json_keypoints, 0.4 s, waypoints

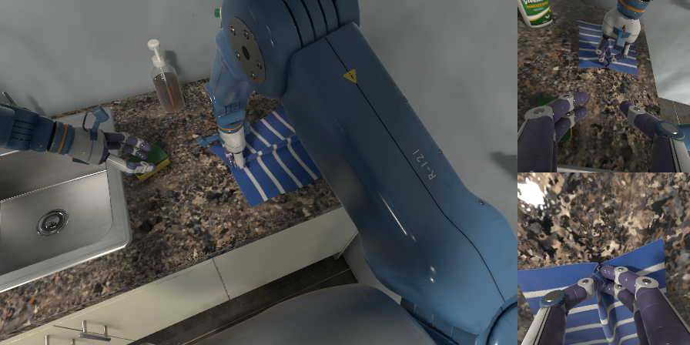R 592 -148 25, 4 -3 -100, 100 2 4, 0, tips 0 -8 141, 12 3 144, -12 2 144. L 599 61 127, -6 -73 -68, -97 -11 20, 45, tips 0 31 145, 12 -30 146, -12 -30 146. Camera 147 -28 631, 52 -22 -82, -38 -92 1
{"right": {"points": [587.0, -143.5, 144.7, 582.3, -147.8, 24.5, 602.2, -147.4, 25.3], "thumb": [0.0, -8.1, 141.2], "index": [11.5, 3.3, 143.6], "middle": [-11.5, 2.3, 143.6]}, "left": {"points": [606.4, 148.9, 208.1, 568.0, 57.3, 133.4, 630.9, 64.3, 120.4], "thumb": [0.0, 31.2, 145.4], "index": [11.5, -30.5, 146.4], "middle": [-11.5, -30.5, 146.4]}}

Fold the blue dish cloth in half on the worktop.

{"right": {"points": [587.6, -131.2, 144.7, 583.0, -134.6, 24.4, 603.2, -135.3, 25.4], "thumb": [0.0, 9.1, 131.8], "index": [11.5, -12.1, 135.3], "middle": [-11.5, -13.0, 135.4]}, "left": {"points": [607.5, 148.9, 207.9, 568.8, 57.4, 133.1, 631.8, 64.6, 119.8], "thumb": [0.0, 31.5, 145.5], "index": [11.5, -30.9, 146.5], "middle": [-11.5, -30.9, 146.5]}}
